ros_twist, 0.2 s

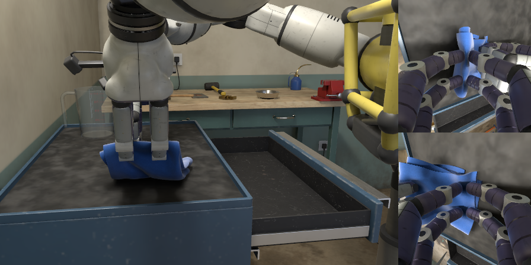R 646 190 994, -14 53 -84, 23 -81 -55, 6, tips 29 -16 234, 29 16 234, -29 15 234, -29 -17 234. L 622 294 1049, 14 -44 -89, 28 -84 46, 3, tips 29 17 234, 29 -12 231, -29 -14 232, -29 15 233. Camera 404 945 1242, 16 -96 -24, -99 -16 0

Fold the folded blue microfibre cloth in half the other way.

right_twist: {linear: {x: -0.036, y: -0.005, z: 0.000}, angular: {x: 0.00, y: 0.00, z: 0.00}}
right_gripper: {position: 0.009}
right_thumb: {thumb_x: 0.000, thumb_y: 0.000, thumb_z: 0.000}
right_index: {index_x: 0.000, index_y: 0.005, index_z: 0.009}
right_middle: {middle_x: 0.000, middle_y: 0.007, middle_z: 0.005}
right_ring: {ring_x: 0.000, ring_y: 0.000, ring_z: 0.000}
left_twist: {linear: {x: -0.009, y: 0.024, z: -0.061}, angular: {x: 0.00, y: 0.00, z: 0.00}}
left_gripper: {position: 0.000}
left_thumb: {thumb_x: 0.000, thumb_y: 0.000, thumb_z: 0.000}
left_index: {index_x: 0.000, index_y: 0.000, index_z: 0.000}
left_middle: {middle_x: 0.000, middle_y: 0.000, middle_z: 0.000}
left_ring: {ring_x: 0.000, ring_y: 0.000, ring_z: 0.000}
